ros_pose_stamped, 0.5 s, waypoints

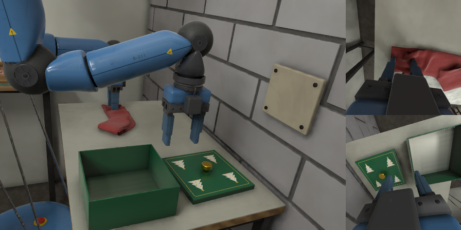R 439 -279 147, 0 -1 -100, -100 0 0, 60. L 375 268 18, 1 -5 -100, 11 -99 5, 42. Base. Camera 191 -798 437, 36 85 -38, 93 -35 12
right_pose: {position: {x: 0.4395, y: -0.2795, z: 0.1474}, orientation: {x: 0.707, y: -0.707, z: 0.001, w: 0.003}}
right_gripper: {position: 0.0603}
left_pose: {position: {x: 0.3747, y: 0.2682, z: 0.0179}, orientation: {x: 0.998, y: 0.053, z: 0.002, w: 0.025}}
left_gripper: {position: 0.0419}
base: {forward: 0.0000, left: 0.0000, turn_left: 0.000}

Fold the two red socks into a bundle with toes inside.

right_pose: {position: {x: 0.4395, y: -0.2795, z: 0.1473}, orientation: {x: 0.707, y: -0.707, z: 0.001, w: 0.003}}
left_pose: {position: {x: 0.3747, y: 0.2683, z: 0.0124}, orientation: {x: 0.998, y: 0.054, z: 0.002, w: 0.025}}
